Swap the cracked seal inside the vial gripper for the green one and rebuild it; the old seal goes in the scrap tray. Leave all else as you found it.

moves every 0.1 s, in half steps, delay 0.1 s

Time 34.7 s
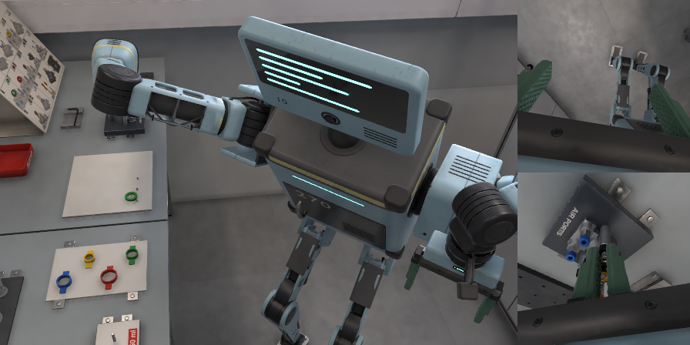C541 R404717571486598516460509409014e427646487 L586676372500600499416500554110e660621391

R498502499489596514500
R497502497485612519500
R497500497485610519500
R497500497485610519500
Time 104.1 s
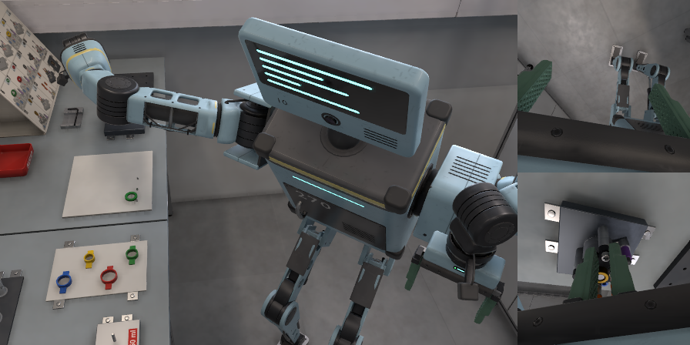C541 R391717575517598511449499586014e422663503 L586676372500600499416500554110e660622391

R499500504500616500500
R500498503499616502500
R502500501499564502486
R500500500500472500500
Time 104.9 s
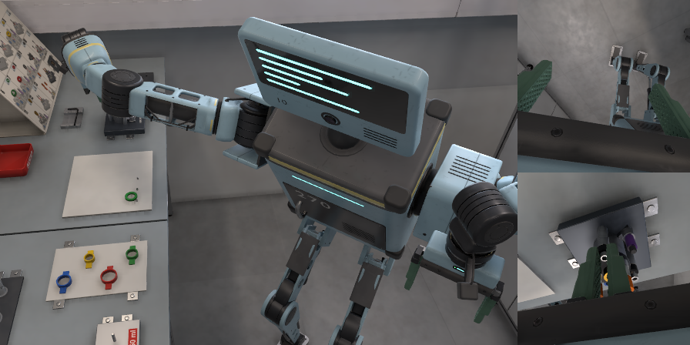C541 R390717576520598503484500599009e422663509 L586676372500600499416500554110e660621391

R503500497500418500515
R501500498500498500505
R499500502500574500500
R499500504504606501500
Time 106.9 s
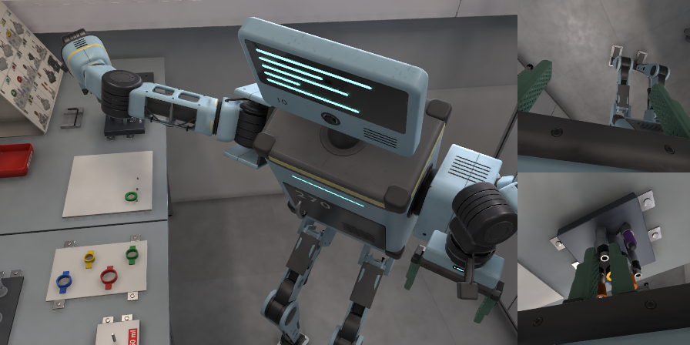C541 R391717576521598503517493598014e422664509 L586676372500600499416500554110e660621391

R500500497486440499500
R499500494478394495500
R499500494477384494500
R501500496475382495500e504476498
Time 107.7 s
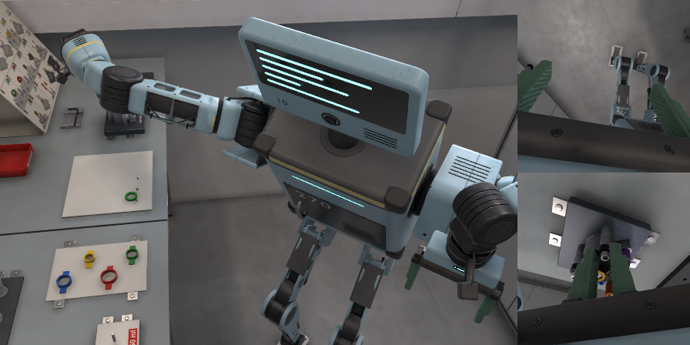C541 R391717575520598503439510579014e423660508 L586676372500600499416500554110e661622391

R498502506525616505500
R500500503525616505500
R500498503522606505486
R502500501504528501500
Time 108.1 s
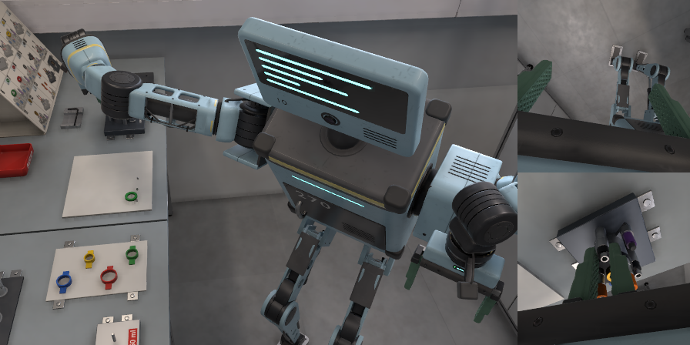C541 R390717576521598504518493598014e422664509 L586676372500600499416500554110e660622391

R500500497487438497500
R501500496478394495500
R501500496475386495500e504476498
R501500496475384495500
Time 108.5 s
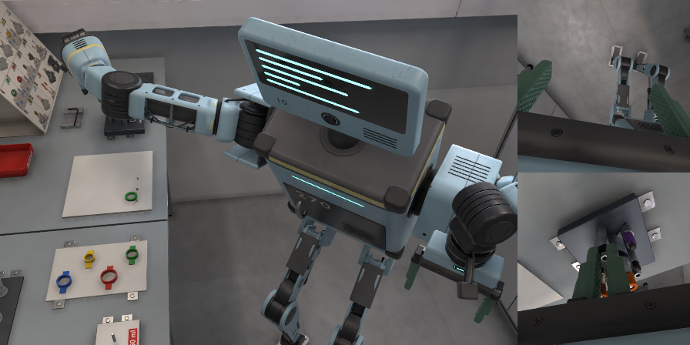C541 R390717576521598503495498600008e422664509 L586676372500600499416500554110e660622391

R503500497478394495515
R501500498494472498506
R499502502512562502500
R499502504522606505500
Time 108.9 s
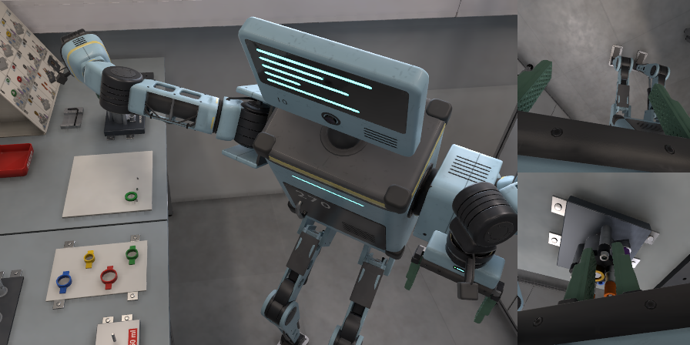C541 R391717575521598504439510579018e423660509 L586676372500600499416500554110e660621391

R499500504523616506500
R499500504523616506500
R499500504522606505486
R500500500506528499500
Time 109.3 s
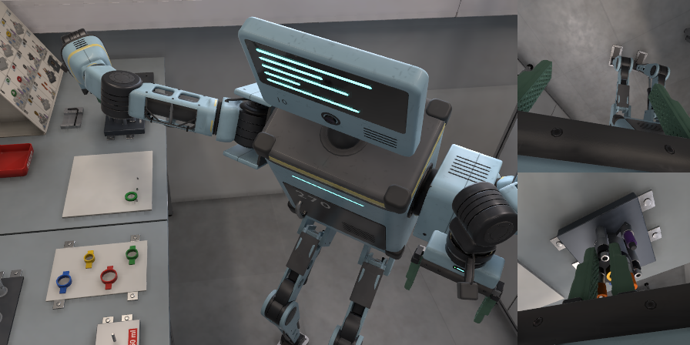C541 R391717576520598503517493598014e422664509 L586676372500600499416500554110e660621391

R500500497487438497500
R501500496477394497500
R501500496475386495500
R501498496477384494500e504480495
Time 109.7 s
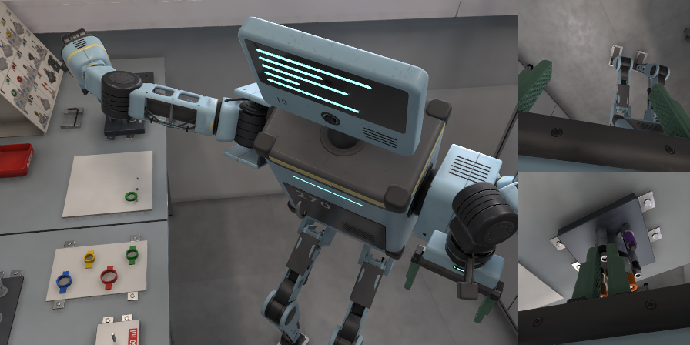C541 R390717576520598503495498600009e422663509 L586676372500600499416500554110e661621391

R503498497478394495514
R501498498493466499505
R499500502510552503500
R497502503520596504500
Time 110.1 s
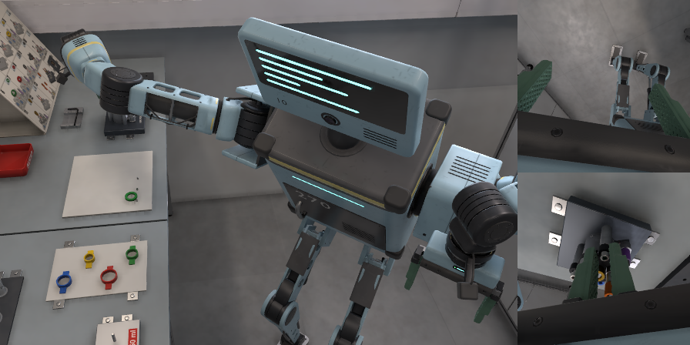C541 R391717576520598504438510578014e423660508 L586676372500600499416500554110e660622391

R499502504520606504500
R499500504520604504500
R499498504520600504500
R500500503513566503500
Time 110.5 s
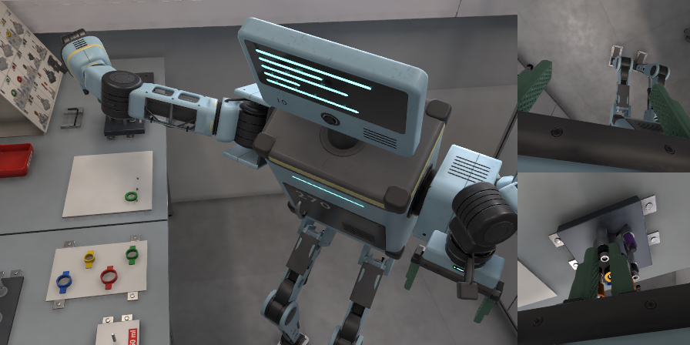C541 R390717576521598503508495600014e422664510 L586676372500600499416500554110e660622391

R502500501506526502500
hold
hold
R500502497491456498487
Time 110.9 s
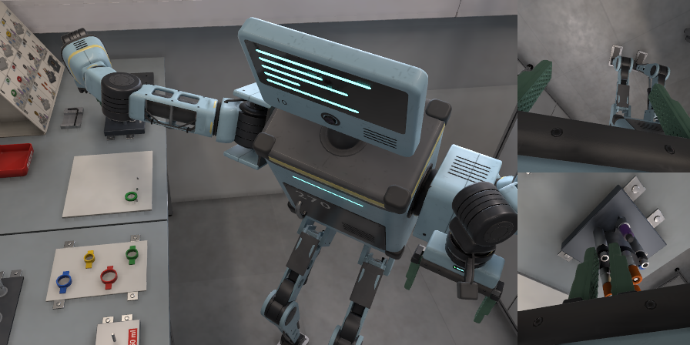C541 R391717577520598503537489592014e422665510 L586676372500600499416500554110e660622391

R498502496483414496500e501484498
R499500494478398495500
R501498496477396497500
R501498496477396497500
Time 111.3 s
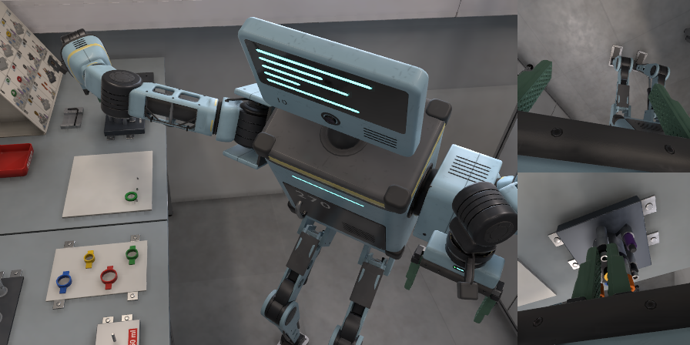C541 R391717576521598503487499599009e422663509 L586676372500600499416500554110e660621391

R501498496481410495505
R501498498497486497500
R499500502513570503500
R499502504522610505500
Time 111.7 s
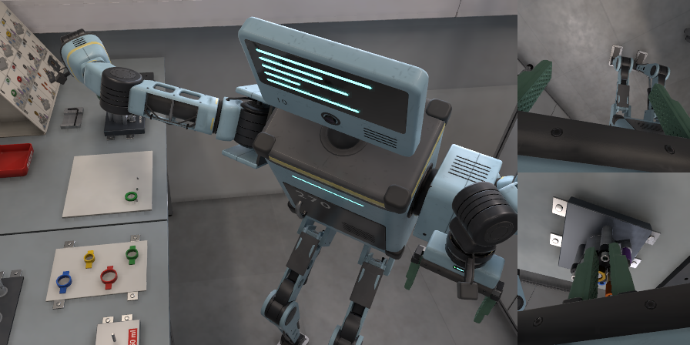C541 R391717575521598503441510580014e423661509 L586676372500600499416500554110e660621391

R499502504525616505500
R499500504525616505500
R502498504520600504486
R500500503504520501500
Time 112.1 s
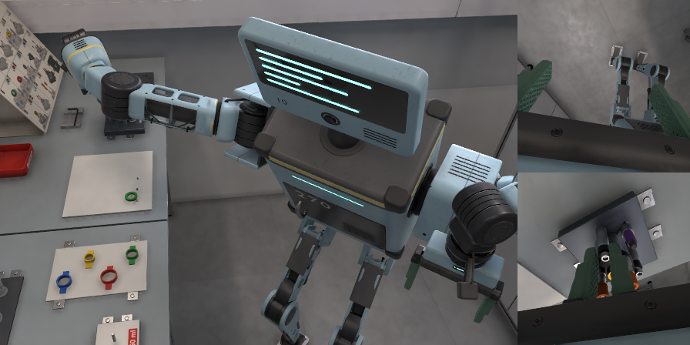C541 R390717576521598503521493598014e422665509 L586676372500600499416500554110e660621391

R500502497486434499500e501486498
R499502494477392497500
R499500494475384495500
R501500496475382495500
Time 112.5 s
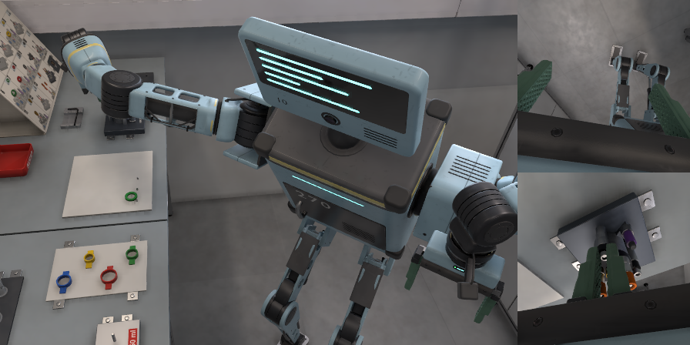C541 R391717576520598503495498600008e422663509 L586676372500600499416500554110e660621391

R501500496478398495515
R501502498496482499506
R500502503513568503500
R500502503522608505500
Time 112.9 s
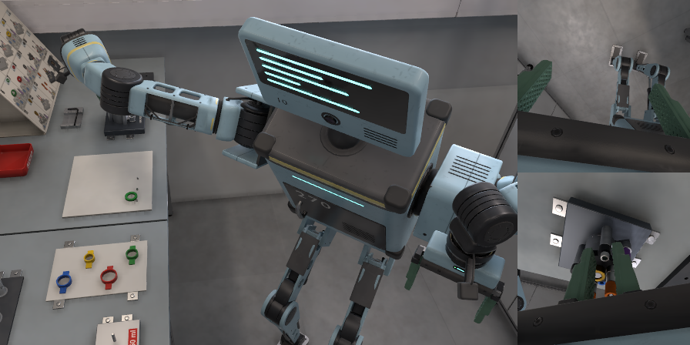C541 R390717575520598503441509580022e423661509 L586676372500600499416500554110e660621391

R499500504525616505500
R499500504523618503500e501508508
R501500506520600504486
R500500500504518501500
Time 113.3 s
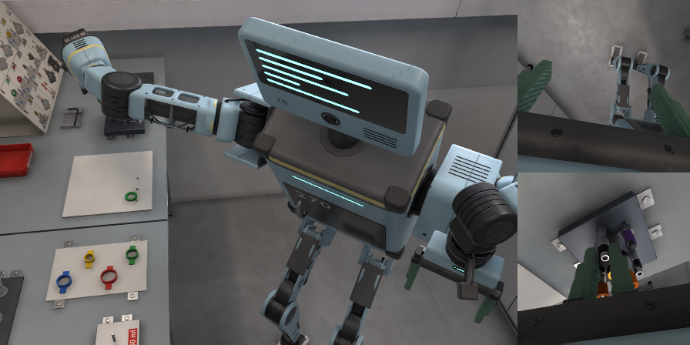C541 R391717576521598503521493597014e422664510 L586676372500600499416500554110e660621391

R500500497487432497500
R499500494477392497500
R501500496475384495500
R501500496475384495500
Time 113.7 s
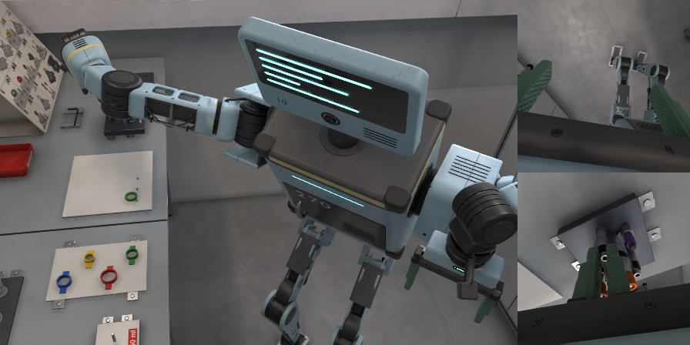C541 R390717576520598503494498600008e422663509 L586676372500600499416500554110e660621391

R503500497478400495515
R501500498496480499506
R499502502514568501500
R499502504523610503500
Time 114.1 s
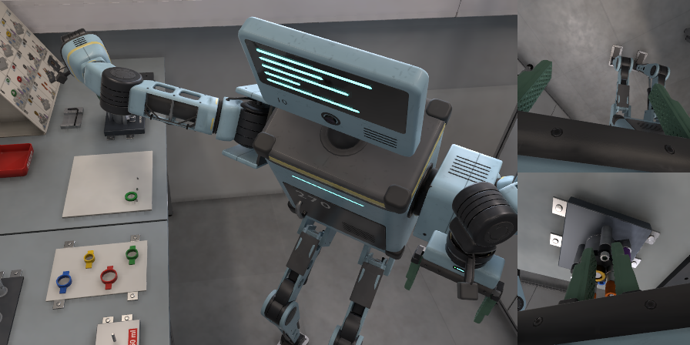C541 R391717575520598503441510580014e423661508 L586676372500600499416500554110e660621391

R499502504525616505500
R499500504525616505500
R500498503520600504486
R500498503503520503500e501492506
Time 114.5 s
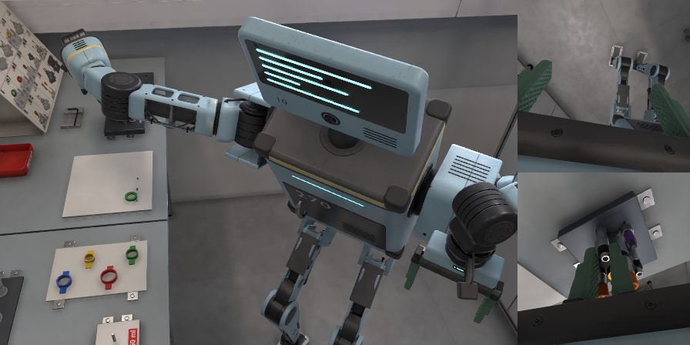C541 R390717576521598503521492598014e422665509 L586676372500600499416500554110e660621391

R500500497486432499500
R499500494477392497500
R501500496475384495500
R502498494475382495500
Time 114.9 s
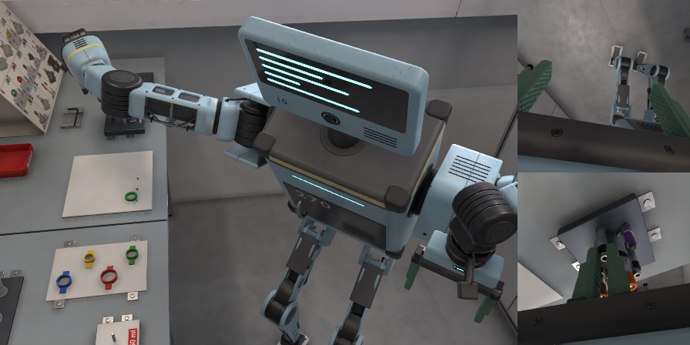C541 R390717576520598503495498600009e422663509 L586676372500600499416500554110e660621391

R501498496480400496514
R501498498496482499505
R499500502514568501500
R499502504522608502500
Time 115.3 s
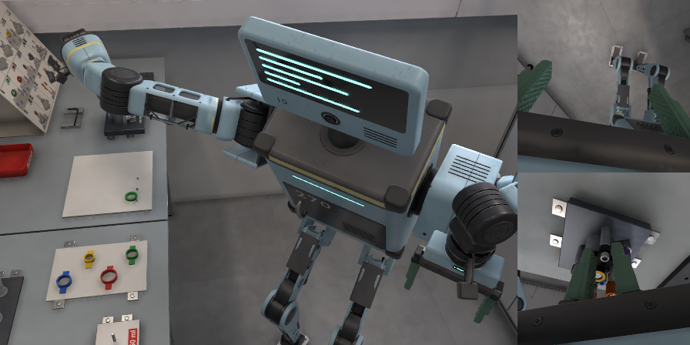C541 R391717575520598503441509580022e423661508 L586676372500600499416500554110e660621391

R499502504523616503500
R501500506525616505500
R502498504522602505487
R500500500504520501500
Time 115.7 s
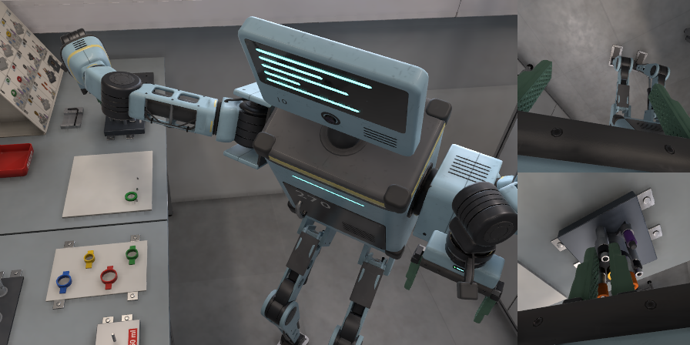C541 R390717576521598503520492598014e422665510 L586676372500600499416500554110e660621391

R500500497484432497500e503488500
R499500494477392497500
R501500496475386495500
R502498494475384495500
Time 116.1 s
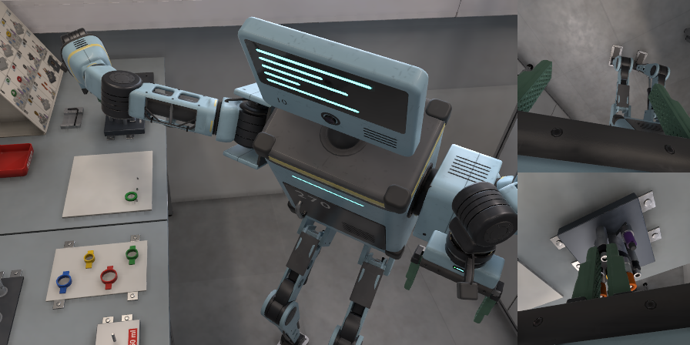C541 R390717576520598503494498600009e422663509 L586676372500600499416500554110e660621391

R503498497478400495515
R501500498496480499505
R499500502513568503500
R499500504522608505500e499510504
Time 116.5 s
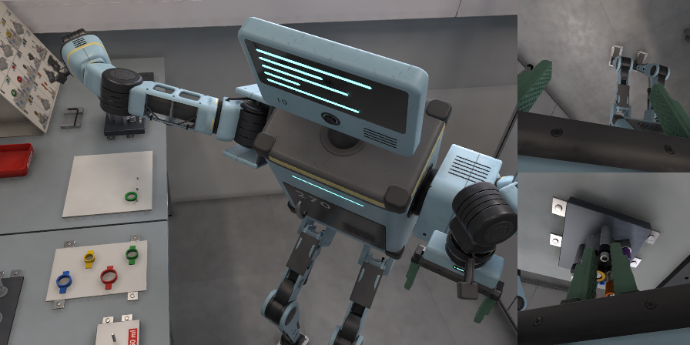C541 R391717575521598503441510580016e422661508 L586676372500600499416500554110e660621391

R499502504525616505500
R499500504525616505500
R500500503520600504486
R500500500503520500500
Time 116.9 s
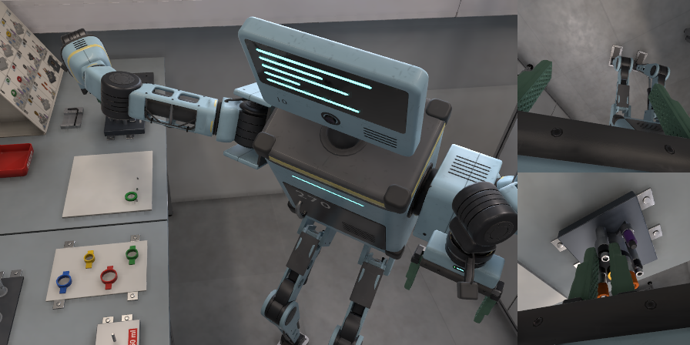C541 R391717576520598503521492598014e422664509 L586676372500600499416500554110e660621391

R500500497484432497500
R501500496477392497500
R501500496477384497500
R501500496475384495500e504478498
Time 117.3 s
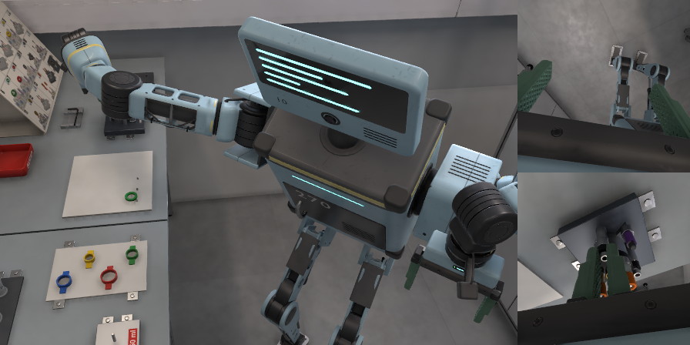C541 R390717576520598503494498600009e422664509 L586676372500600499416500554110e660621391

R501498496478400495514
R501500498496482499505
R499500502514568501500
R499502504523608503500
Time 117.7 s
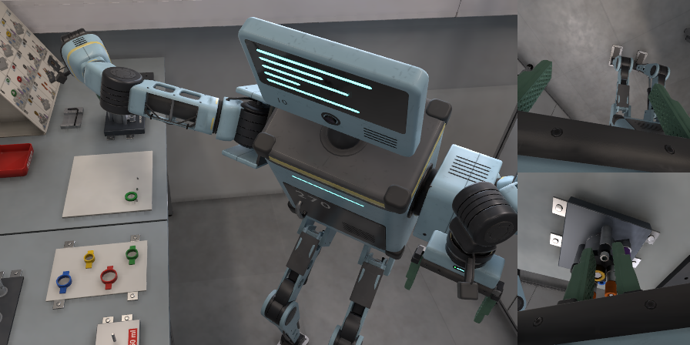C541 R391717575520598503441510580018e423661509 L586676372500600499416500554110e660622391

R499500504525616505500
R501500506523616506500
R500500503520600504486
R500500500504524501500
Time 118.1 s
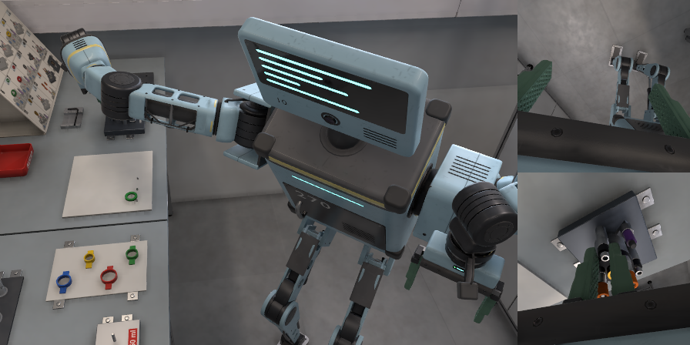C541 R391717576521598503521492598014e422665509 L586676372500600499416500554110e660622391

R500500497488442498500
R498500496480404496500
R499500494477396497500e503478500
R501500496477394497500
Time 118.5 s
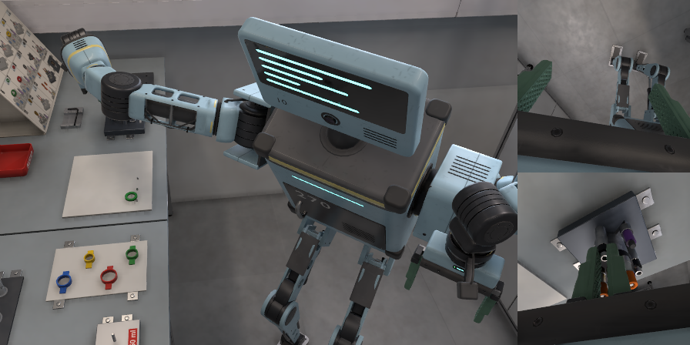C541 R391717576521598503500497600009e422664509 L586676372500600499416500554110e660622391

R501498496480402496500
R501498496487438497500
hold
hold
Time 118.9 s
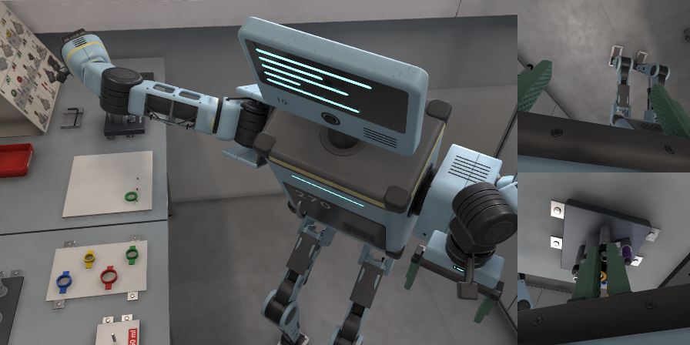C541 R391717575520598504439510579009e423661508 L586676372500600499416500554110e660621391

R500500500498500499500
hold
hold
R500500500509544502515
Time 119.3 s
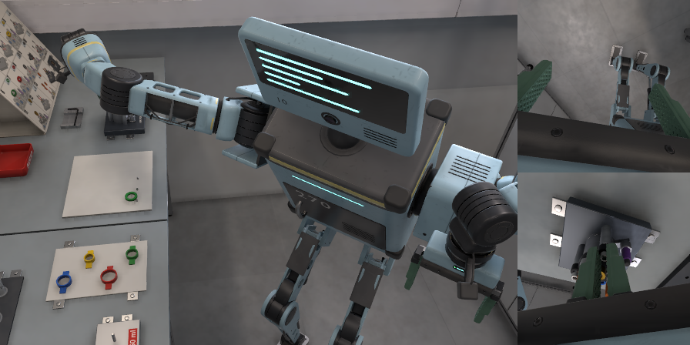C541 R391717575521598503438511578009e423661509 L586676372500600499416500554110e660621391

R499500502517588504505
R499500504522604502500
R501502506523604503500
R500500503522604505500
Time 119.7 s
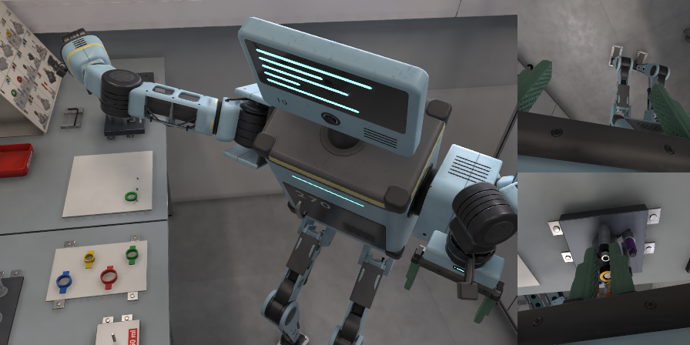C541 R391717576521598503484500599014e422663509 L586676372500600499416500554110e661621391

R500498503517590504486
R499500502503512500500
R500500497486430499500
R499500494477392497500
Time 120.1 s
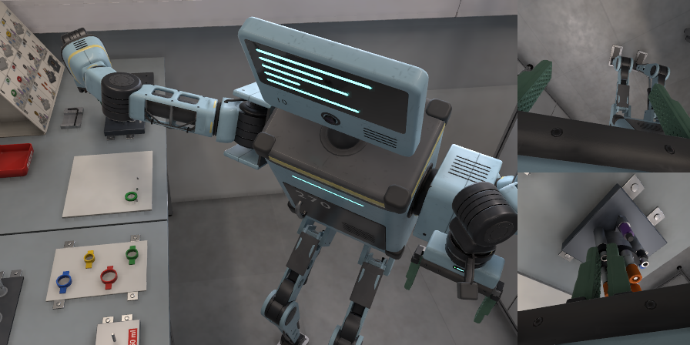C541 R391717577521598503533490594009e422665510 L586676372500600499416500554110e660621391

R499500494475384495500
R502500494475382495500e503478497
R501498496478400495514
R501500498496482499505
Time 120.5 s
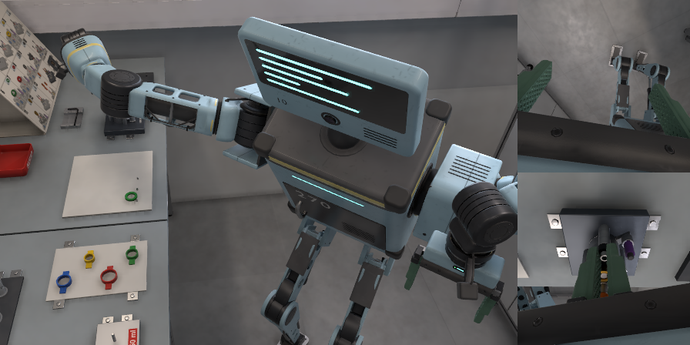C541 R391717576520598504452507587009e422662508 L586676372500600499416500554110e660622391

R499500502513568503500
R500502503522608505500
R499502504525616505500
R501500506523616503500
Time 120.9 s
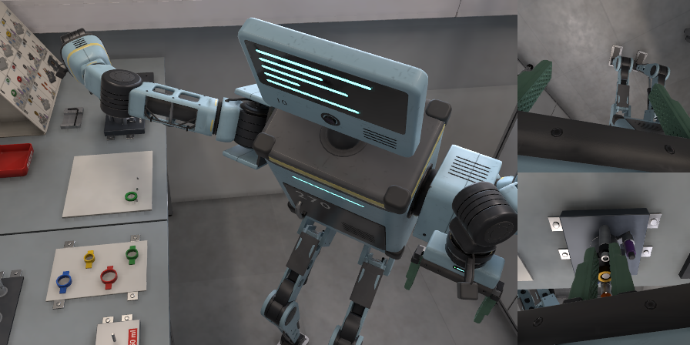C541 R391717576520598503477501597014e422663509 L586676372500600499416500554110e660622391

R502500504520600504486
R500500500504520501500
R500500497486434499500
R499500494477392497500e501478498
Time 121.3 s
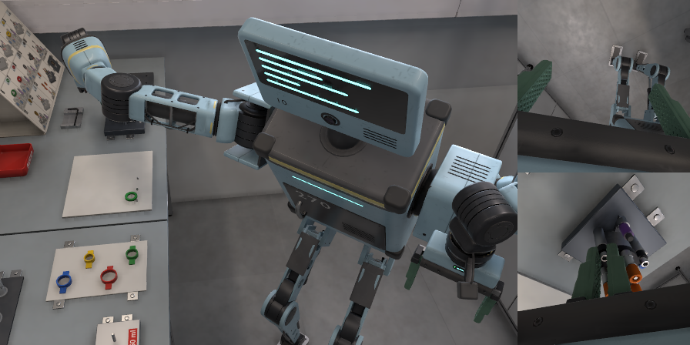C541 R391717577521598503533490594009e422665509 L586676372500600499416500554110e660622391

R499500494475384495500
R502500494475384495500
R501498496478400495515
R501500498494480498505
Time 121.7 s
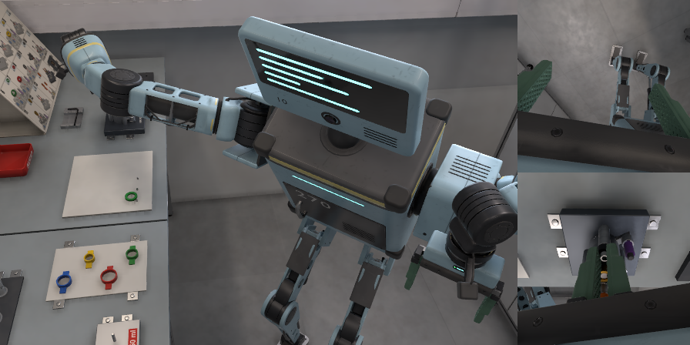C541 R391717576520598503452507588009e422661508 L586676372500600499416500554110e660621391

R499500502513568503500
R499502504523608503500
R499502504525616505500
R501500506525616505500
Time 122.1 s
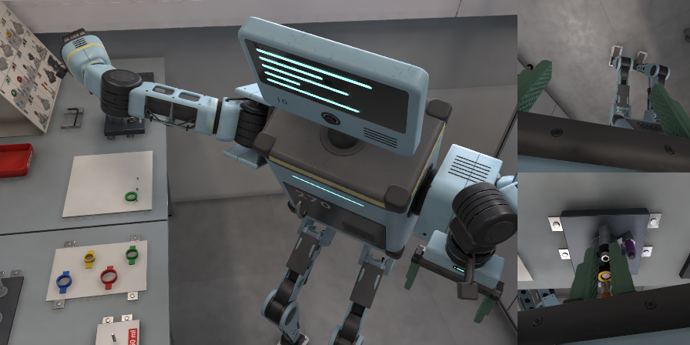C541 R391717576521598503477502597014e422663509 L586676372500600499416500554110e660621391

R502498504520600504486
R500500500504520501500
R500500497486434499500
R499500494477392497500
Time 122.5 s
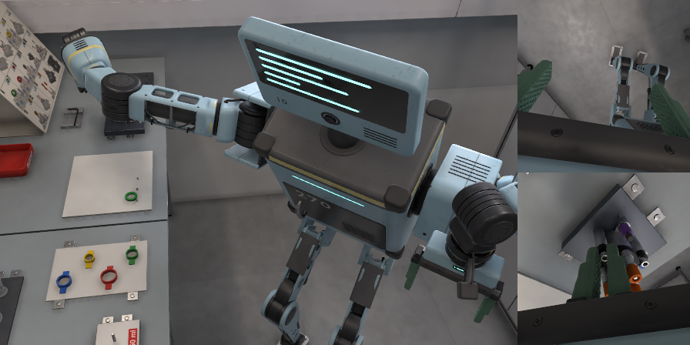C541 R391717577521598503533490594009e422665509 L586676372500600499416500554110e660621391

R499500494475384495500e504480495
R501500496475384495500
R501498496478400495514
R501500498496480499505
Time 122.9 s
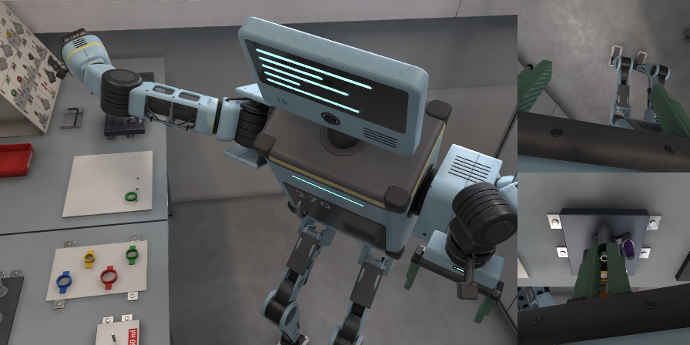C541 R391717576520598503452507588009e422662509 L586676372500600499416500554110e660621391

R499500502513568503500
R499500504523608503500
R499500504525616505500
R499500504525616505500
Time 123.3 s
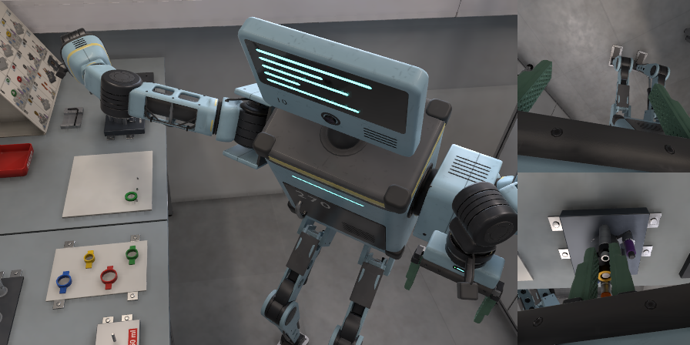C541 R391717576521598503477502597014e422663509 L586676372500600499416500554110e660621391

R502500504520600504486
R502500501504520501500
R500502497486432499500
R499502494477392497500e501480498
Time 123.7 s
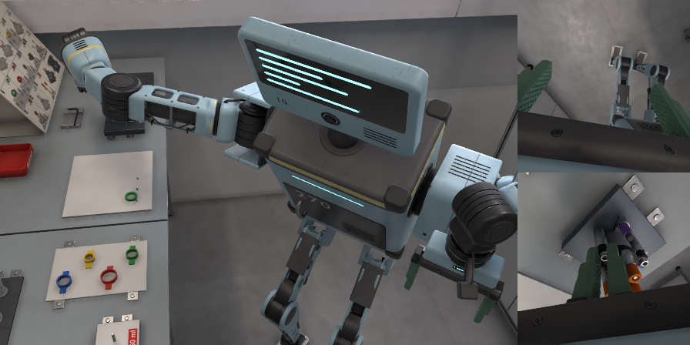C541 R391716577521598503533490594009e422665509 L586676372500600499416500554110e660621391

R499500494475386495500
R502500494474384494500
R503500497478398495514
R501502498496480499505
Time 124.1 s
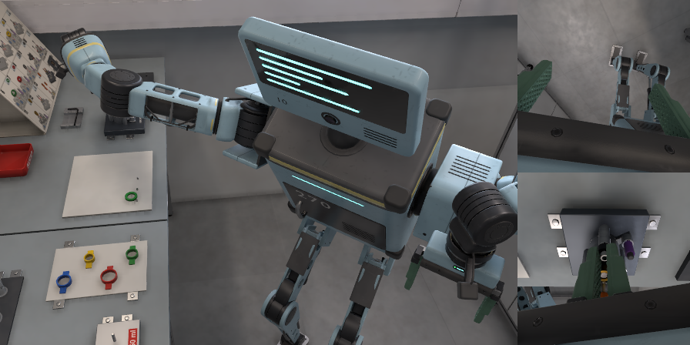C541 R391716576520598503452507588009e422662509 L586676372500600499416500554110e660621391

R499502502514568501500
R499502504523610503500
R499500504525616505500
R499500504523616506500
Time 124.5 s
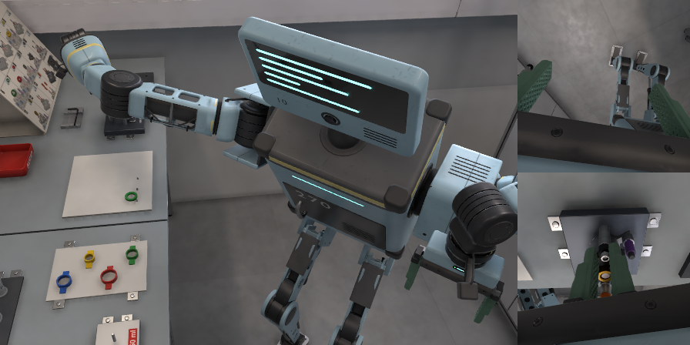C541 R391717576521598503477501597014e422663509 L586676372500600499416500554110e660621391

R500500503520600504486
R502500501504520501500
R500500497486434499500
R499500494477392497500e503478497
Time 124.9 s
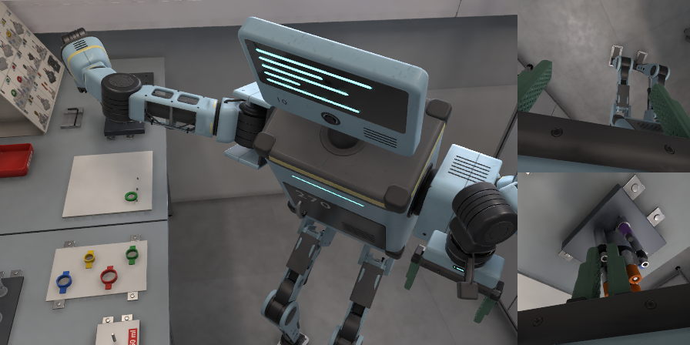C541 R391717577521598503533490594009e422666509 L586676372500600499416500554110e660621391

R499500494475384495500
R502498494475384495500
R504498495478400495515
R501500498496480499505
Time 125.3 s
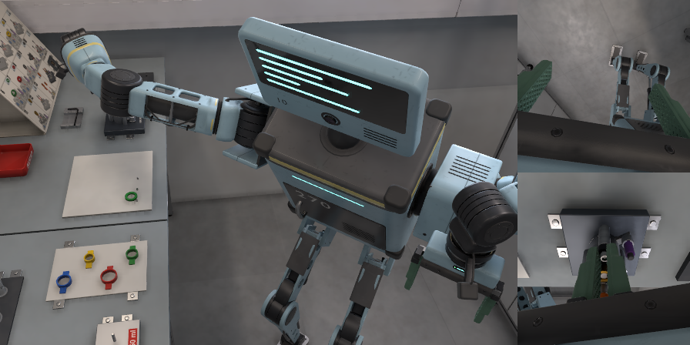C541 R391717576520598503452507588009e422661509 L586676372500600499416500554110e660622391

R499500502514568501500
R499500504523608503500
R498500506525616505500
R499500504523616506500
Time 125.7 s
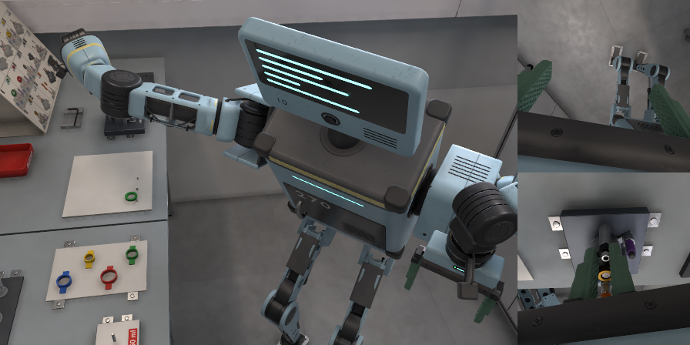C541 R391716576521598503477501597014e422663509 L586676372500600499416500554110e661621391

R502500504520600504486
R502500501504520501500
R500502497486432499500
R499502494477392497500
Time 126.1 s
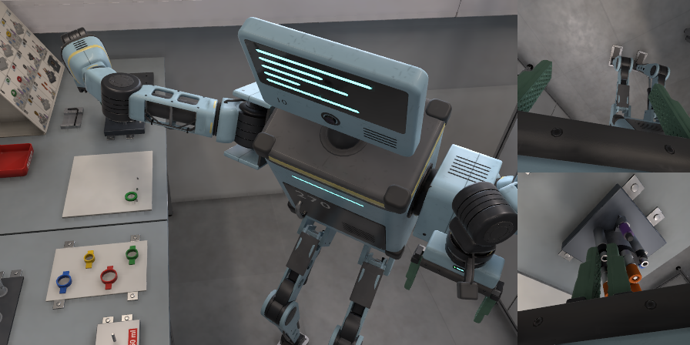C541 R391716577521598503533490594009e422665509 L586676372500600499416500554110e660621391

R499500494477384494500e503478497
R502500494477384494500
R502500494478400495514
R501500498493476499505
